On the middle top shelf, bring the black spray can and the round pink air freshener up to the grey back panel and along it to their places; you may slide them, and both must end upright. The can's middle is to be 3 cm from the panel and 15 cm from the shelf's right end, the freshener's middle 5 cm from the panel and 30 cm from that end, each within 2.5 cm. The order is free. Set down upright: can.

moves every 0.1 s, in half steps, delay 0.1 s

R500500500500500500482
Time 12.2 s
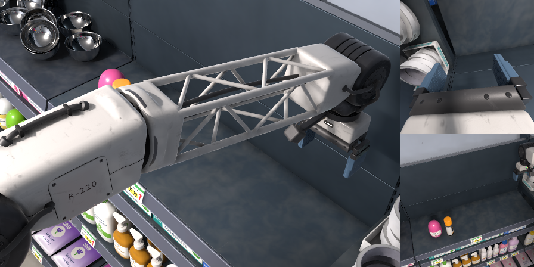C542 R557673427500600500433500574094e433604333

R493502504502500499500
R482506509504498498500
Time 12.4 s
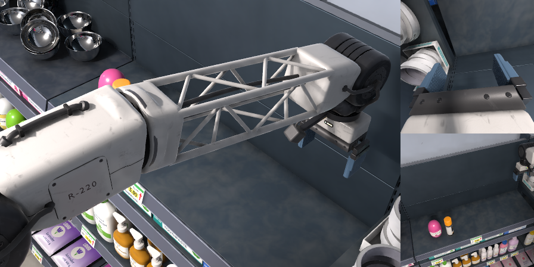C542 R556673427500600500433500574094e433604333

R466510520508498494500
R448518530511496492500
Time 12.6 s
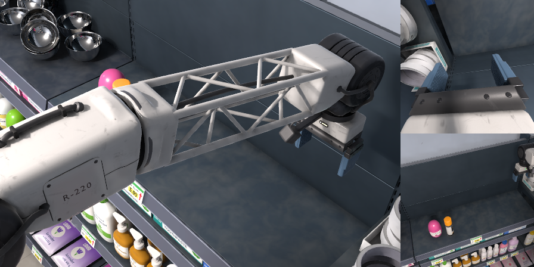C542 R555673428501600501432500573089e432604332

R429522542514494488500
R417526548518494486500
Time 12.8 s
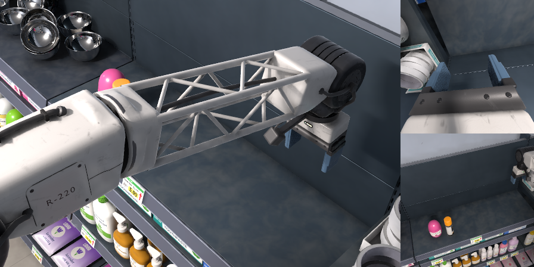C542 R548676432505600506431499572076e428603330

R408528553521494484500
R406530554521494484500
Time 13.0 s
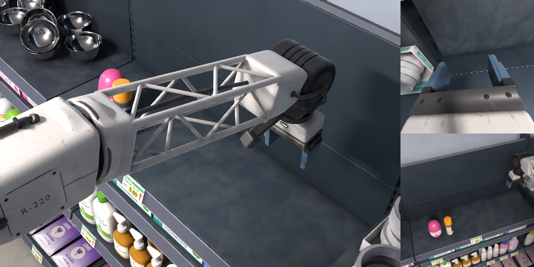C542 R538678438510599513429498570076e423603326

R405528555521492484500
R405528555521492484500
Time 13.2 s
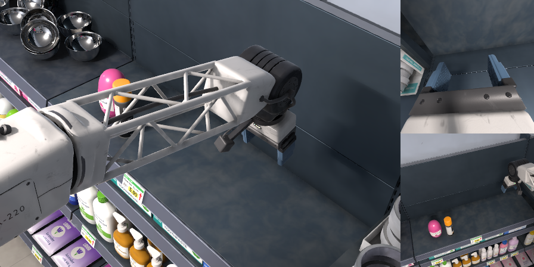C542 R528682444516597521427497569076e418604321

R405528555522492486500
R406528554522492486500
